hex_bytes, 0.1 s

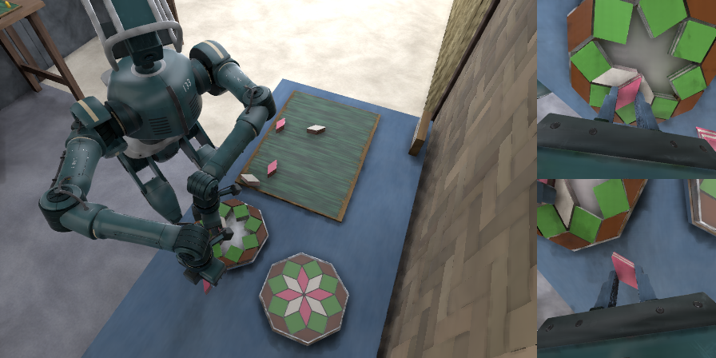R -159 825 297, 0 100 0, 85 0 -52, 28. L -164 858 464, 0 100 0, 29 0 -96, 28. Base. Camera 902, 0 80 60, 100 0 0

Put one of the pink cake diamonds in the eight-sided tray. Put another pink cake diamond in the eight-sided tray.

800800800800800800CCC80180080D800800800CCD800800800
